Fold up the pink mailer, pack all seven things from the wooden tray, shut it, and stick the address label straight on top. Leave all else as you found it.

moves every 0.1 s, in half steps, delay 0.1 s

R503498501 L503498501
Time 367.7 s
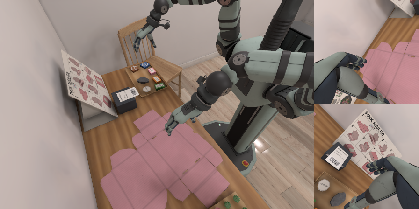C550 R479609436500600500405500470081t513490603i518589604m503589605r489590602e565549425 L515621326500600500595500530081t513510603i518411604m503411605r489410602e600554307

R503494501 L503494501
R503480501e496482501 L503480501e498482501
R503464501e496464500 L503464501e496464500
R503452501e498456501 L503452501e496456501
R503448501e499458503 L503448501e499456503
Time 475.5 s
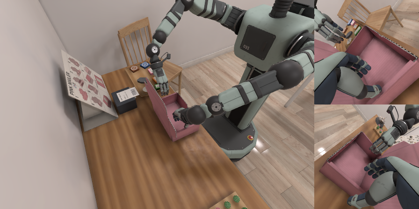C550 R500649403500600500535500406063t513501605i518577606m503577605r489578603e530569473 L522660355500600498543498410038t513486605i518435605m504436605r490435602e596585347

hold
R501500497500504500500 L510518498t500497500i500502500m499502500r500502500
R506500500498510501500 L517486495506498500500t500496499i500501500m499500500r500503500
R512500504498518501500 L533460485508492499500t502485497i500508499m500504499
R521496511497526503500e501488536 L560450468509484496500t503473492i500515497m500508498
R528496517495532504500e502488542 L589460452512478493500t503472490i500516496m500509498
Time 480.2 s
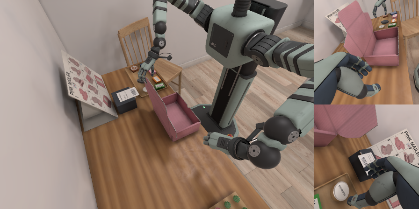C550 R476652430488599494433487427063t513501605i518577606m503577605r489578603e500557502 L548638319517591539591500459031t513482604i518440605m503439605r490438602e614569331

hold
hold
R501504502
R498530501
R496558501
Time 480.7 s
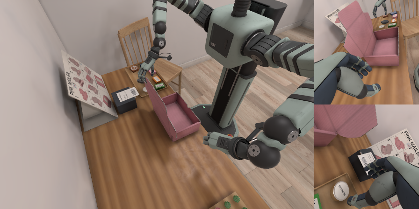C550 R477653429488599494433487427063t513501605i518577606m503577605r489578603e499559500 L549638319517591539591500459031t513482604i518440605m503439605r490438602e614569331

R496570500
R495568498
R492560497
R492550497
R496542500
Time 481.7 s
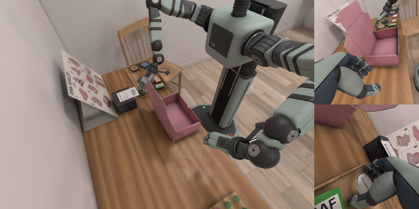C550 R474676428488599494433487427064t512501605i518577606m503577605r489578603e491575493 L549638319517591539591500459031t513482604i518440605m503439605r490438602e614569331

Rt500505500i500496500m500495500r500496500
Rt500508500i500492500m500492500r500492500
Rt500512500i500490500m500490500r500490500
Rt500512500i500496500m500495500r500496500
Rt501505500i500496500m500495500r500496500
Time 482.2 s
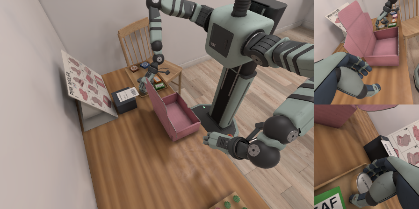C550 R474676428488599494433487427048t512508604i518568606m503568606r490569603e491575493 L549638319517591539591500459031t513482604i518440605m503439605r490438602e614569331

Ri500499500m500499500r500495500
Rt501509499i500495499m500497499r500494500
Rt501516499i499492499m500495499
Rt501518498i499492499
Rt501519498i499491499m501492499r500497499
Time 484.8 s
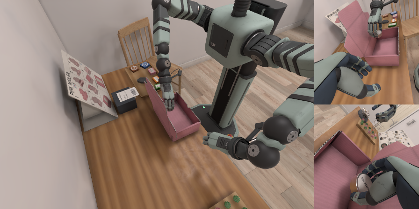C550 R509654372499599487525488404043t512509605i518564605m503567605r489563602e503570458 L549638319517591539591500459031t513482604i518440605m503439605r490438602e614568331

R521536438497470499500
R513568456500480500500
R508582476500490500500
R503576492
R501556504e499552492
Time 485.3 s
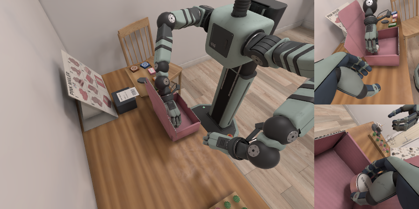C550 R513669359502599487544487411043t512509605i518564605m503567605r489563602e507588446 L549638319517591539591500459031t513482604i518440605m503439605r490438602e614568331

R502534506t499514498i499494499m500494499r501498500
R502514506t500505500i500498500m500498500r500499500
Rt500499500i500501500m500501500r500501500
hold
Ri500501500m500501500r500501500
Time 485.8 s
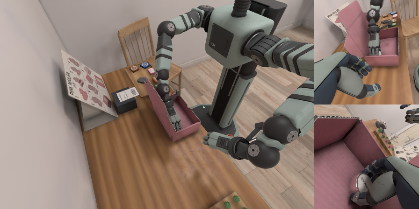C550 R513676359502599487543487411047t512507605i518565605m503568606r489564602e506592446 L549638319517591539591500459031t513482604i518440605m503439605r490438602e614568331

Rt500499500i500501500m500501500r500501500
Rt500497500i500503500m500503500r500503500
Rt500495500i500504500m500504500r500504500
Rt500498500i500505500r500505500
Rt500501500i500504500r500506500
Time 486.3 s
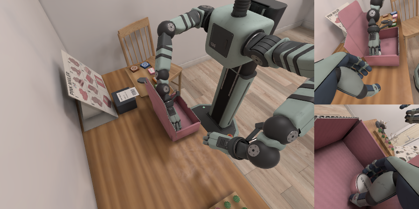C550 R513676359502599487543487411053t512504605i518569605m503571606r489567602e506592446 L549638319517591539591500459031t513482604i518440605m503439605r490438602e614568331

hold
Rt500502500
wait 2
Rr501501500
hold
R499498503
hold
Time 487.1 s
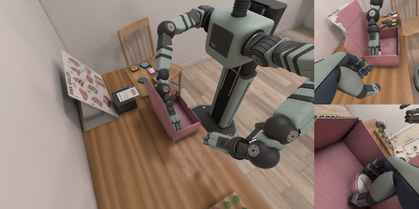C550 R513676359502599487543487411054t513506605i518572605m503572606r490573602e506592446 L549638319517591539591500459031t513482604i518440605m503439605r490438602e614568331

hold
R501498504
hold
R501492504
R502464506
R503434507
R500412511
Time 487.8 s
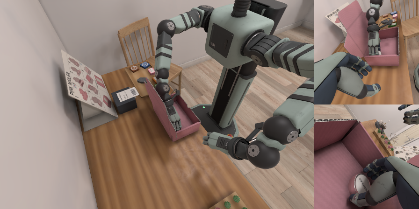C550 R513669360502599487543487411054t513506605i518572605m503572606r490573602e506586447 L549638319517591539591500459031t513482604i518440605m503439605r490438602e614568331

R496406517t500499500i499503500m501502500r500502500
R486432546503500501500t500495500i499506500m501505500r500505500
R473466579504500500500t500492500i500509500m500509500r500509500e474458560
R465486596506500500500t500492500i500507500e469470568
R462492601506500500500
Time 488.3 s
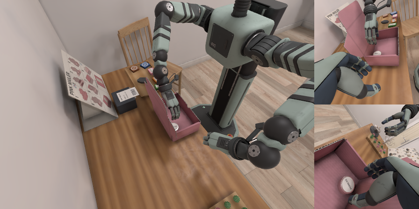C550 R509654372501599488543489410066t512500605i518579606m503579606r490579603e502571461 L549638319517591539591500459031t513482604i518440605m503439605r490438602e614569331

R468494603507500502500
R473494601509498501500
R471496602508498499500
R467500601506500500500
R467498601506500500500
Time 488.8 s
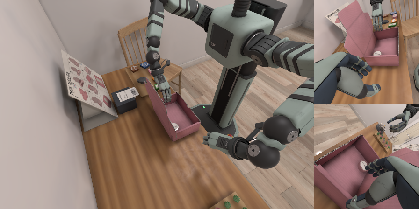C550 R499653402501600495544495410072t512497605i518581606m503581606r490582602e498563480 L549638319517591539591500459031t513482604i518440605m503439605r490438602e614569331

R466496604507500502500
R469498602e500488571
R472502599504500500500e500496571
R474506598
R475508600
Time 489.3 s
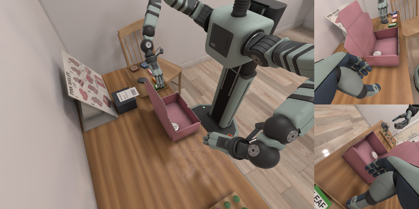C550 R491654429500600499543499410072t512497605i518581606m503581606r490582602e499559501 L549638319517591539591500459031t513482604i518440605m503439605r490438602e614569331

R476510602
R478512601
R476512602
R477512604502498499500
R479510605
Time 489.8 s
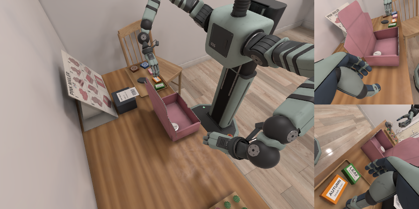C550 R485657454500600499544499410072t512497605i518581606m503581606r490582602e503559518 L549638319517591539591500459031t513482604i518440605m503439605r490438602e614569331

R480510602
R484508584
R486506562
R491504532
R497502510
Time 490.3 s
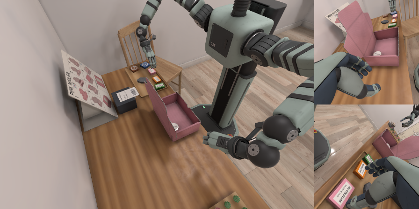C550 R481659476500600500544499410072t512497605i518581606m503581606r490582602e507560527 L549638319517591539591500459031t513482604i518440605m503439605r490438602e614569331

hold
R503498501
R503502501e497508503
R501526502
R501550504
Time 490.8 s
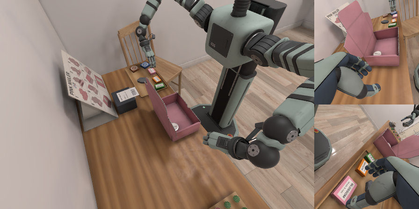C550 R481660476500600500544500410072t512497605i518581606m503581606r490582602e506562527 L549638319517591539591500459031t513482604i518440605m503439605r490438602e614569331

R500558504
R500556504
R500548504
R501538504
R501522502
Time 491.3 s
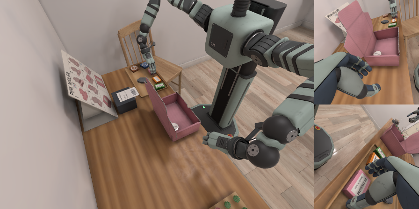C550 R480675477501600500544500410072t512497605i518581606m503581606r490582602e500571524 L549638319517591539591500459031t513482604i518440605m503439605r490438602e614569331

hold
hold
Rt500501500i500499500m500499500r500499500
Rt500505500i500496500m500496500r500496500
Rt500508500i500492500m500492500r500492500
Rt500510500i500490500m500490500r500490500
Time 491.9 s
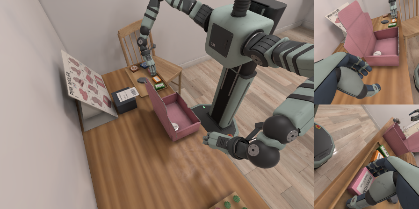C550 R480676477500600500544500410067t513500605i518579606m503579606r490580602e499571524 L549638319517591539591500459031t513482604i518440605m503439605r490438602e614569331

Rt500501500i500499500m500500499r500495500
Rt500507500i500497500m500499499r500495500
Rt501514499i500494500m500498499r500497500
Rt501518499i500491500m500495500r500498500
Rr500497500
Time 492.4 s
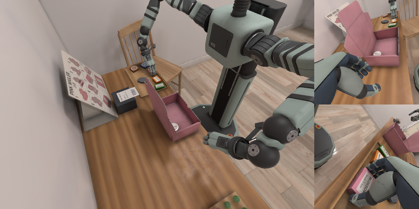C550 R480676477501600500544500410054t513507605i518573606m503573605r490573602e499571524 L549638319517591539591500459031t513482604i518440605m503439605r490438602e614569331

Rt500517498i500489499m500494500
hold
hold
hold
R504462499
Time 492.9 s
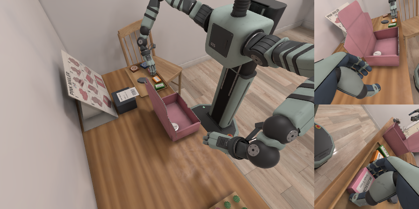C550 R480676477501600500544500410053t513507605i518572605m503572605r490572602e499571524 L549638319517591539591500459031t513482604i518440605m503439605r490438602e614569331

R505428491
R514428460
R524446424
R527460399e491484461
R528472390
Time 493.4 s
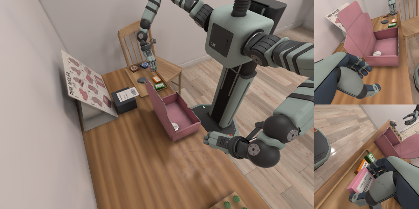C550 R484661462500600500544500410053t513507605i518572605m503572605r490572602e502562520 L549638319517591539591500459031t513482604i518440605m503439605r490438602e614569331

R530478391
R532480395
R532480401
R530482407498502501500t499518498
R529480405
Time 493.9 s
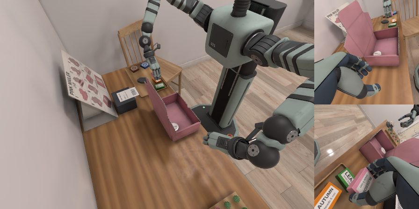C550 R491656436500600501544500410053t513507605i518572605m503572605r490572602e499559502 L549638319517591539591500459031t513482604i518440605m503439605r490438602e614569331

R532480406
R540484405
R548490408
R555498410e503512426
R558502408
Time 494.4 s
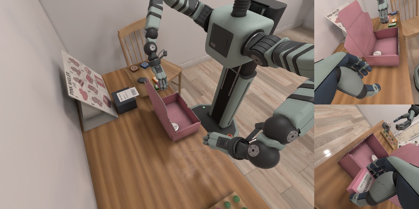C550 R501653409500600501544500410053t513507604i518572605m503572605r490572602e499560482 L549638319517591539591500459031t513482604i518440605m503439605r490438602e614568331

R559506410
R562506413
R562500411
R561496409
R555496411
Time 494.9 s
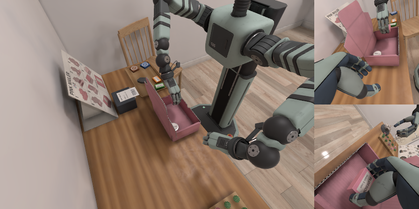C550 R517654384500600500544500410053t512507604i518572605m503572605r490572602e506563460 L549638319517591539591500459031t513482604i518440605m503439605r490438602e614568331

R551502416
R536536439
R520570464
R507584486e498570468
R500580500e494568479
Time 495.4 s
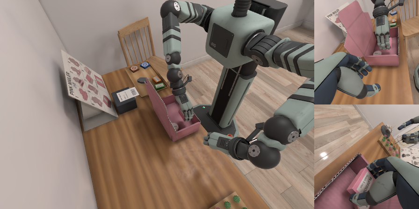C550 R527666366500600500544500410053t512507604i518572605m503572605r490572602e511576445 L549638319517591539591500459031t513482604i518440605m503439605r490438602e614568331

R498560505
R501536504t500513499i500493500m500496499r500498500
R501516504t500505500i500498500m500499500r500499500
Rt500499500i500501500m500501500r500501500
hold
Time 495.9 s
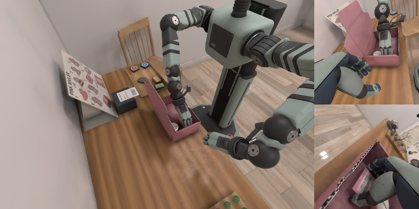C550 R527676366500600500544500410055t513506604i518573605m503573605r490572603e510583443 L549638319517591539591500459031t513482604i518440605m503439605r490438602e614569331

Ri500501500m500501500r500501500
Rt500499500i500501500m500501500r500502500
Rt500497500i500503500m500503500r500503500
Rt500496500i500504500m500504500r500504500
Rm500503500
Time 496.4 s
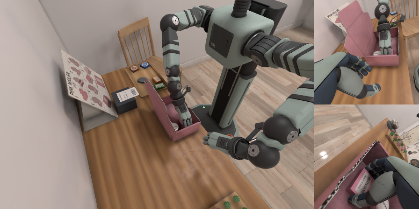C550 R527676366500600500543500410060t512503604i518576605m503575605r490575603e510583443 L549638319517591539591500459031t513482604i518440605m503439605r490438602e614569331

hold
R501498502
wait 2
R501462504
R500424504t500502500i500498500m500498500r500499500
R495402510500502500500t500505500i500494500m500495500r500496500
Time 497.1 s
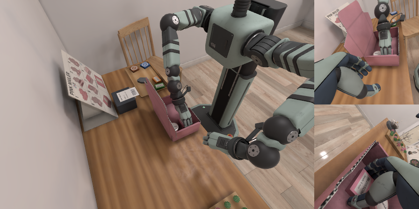C550 R527670366500600500543500410065t512501604i518578605m503577605r489577603e510577445 L549638319517591539591500459031t513482604i518440605m503439605r490438602e614569331

R491402521500504500500
R472432548500508500500t500503500i500498500m500499500r500496500
R453470577500510500500t500509500i500496500m500498500e464468568
R441492596500512500500t500501500i500499500m500499500
R440498599500514500500t500507500i500495500m500497500
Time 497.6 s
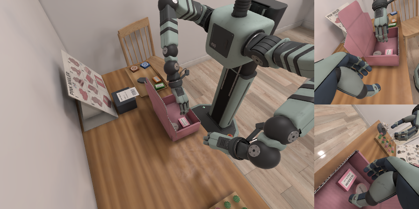C550 R517654381500600500536500407050t513509605i518571605m503573605r490573603e505564461 L549638319517591539591500459031t513482604i518440605m503439605r490438602e614568331

R443496596500514500500t500497500i500501500m501500500
R446494592502514499500
R444494593502514499500m500501500
R444496593500514500500
R441498594500514500500
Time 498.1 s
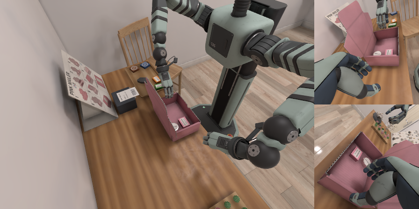C550 R502653406500600500523500403053t513507605i518572605m503572605r490572603e499559484 L549638319517591539591500459031t513482604i518440605m503439605r490438602e614569331

R438502593500514500500e490504584
R438506587500514500500e491512576
R436510583502514499500e497514568
R431512585502514499500
R428512589500516500500
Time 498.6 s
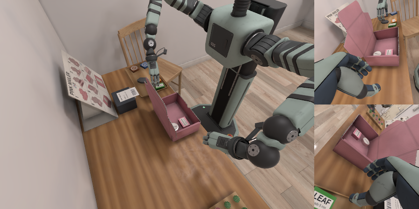C550 R484655430501600500510500400053t513506605i518572605m503572605r490572603e498561506 L549638319517591539591500459031t513482604i518440605m503439605r490438602e614569331

R428512591500516500500
R429512588501514502500
R441510575501512502500
R455508561500510500500
R475504536500506500500
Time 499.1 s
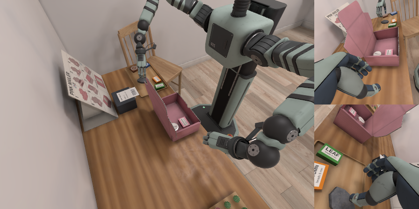C550 R468658450500600500498500400053t513506605i518572605m503572605r490572603e500565519 L549638319517591539591500459031t513482604i518440605m503439605r490438602e614569331

hold
R501498502
hold
hold
hold
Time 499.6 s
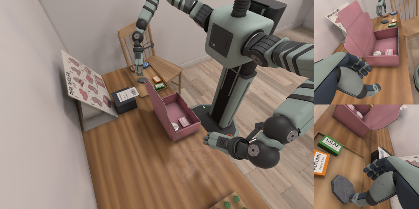C550 R466658453500600500496500400053t513506605i518572605m503572605r490572603e500565520 L549638319517591539591500459031t513482604i518440605m503439605r490438602e614569331

R499526498500496500500i500499500r500498500
R500552496500492500500t500505500i500497500m500498500
R500564496500492500500t500501500i500498500m500499500r500499500
R501558497t500503500i500498500m500499500r500499500
R504550499t500509500i500494500m500497500
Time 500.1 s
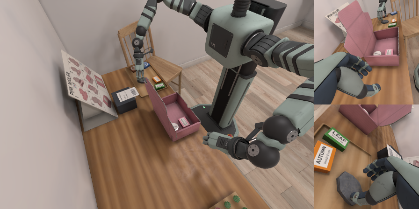C550 R466672452500600500501500400049t513509605i518569605m503571605r490571603e496572515 L549638319517591539591500459031t513482604i518440605m503439605r490438602e614569331

R504540500t500501500i500499500m500498500
R503522501t500498500i500501500m500499500
R502520506t500501500i500499500m500499500r500499500
Rt501505500i500494500m500495500r500495500
Rt501510500i500490500m500492500r500492500
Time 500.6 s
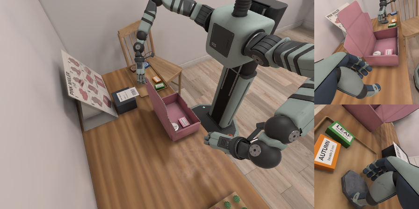C550 R466674451499600501501501400044t512509604i518564605m503567605r490568603e494575513 L549638319517591539591500459031t513482604i518440605m503439605r490438602e614569331

R502518510t501512500i500495500m500489500r500489500
Rt500512500i500495500m500495500r500495500
Rt500511500i500496500m500495500r500494499
Rt501504500i500497500m500499500
Rt501511499i500494499m500497499
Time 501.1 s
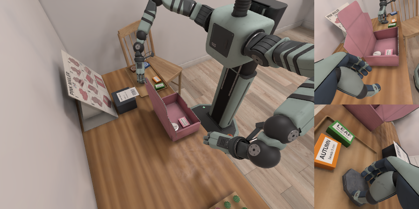C550 R466674451499600501501501400033t512512605i518557605m503558605r490557602e494574513 L549638319517591539591500459031t513482604i518440605m503439605r490438602e614569331

Rt502519496i500490497m500495498r500499500
Rt502521496
Rr500495500
hold
Rt501516497
hold
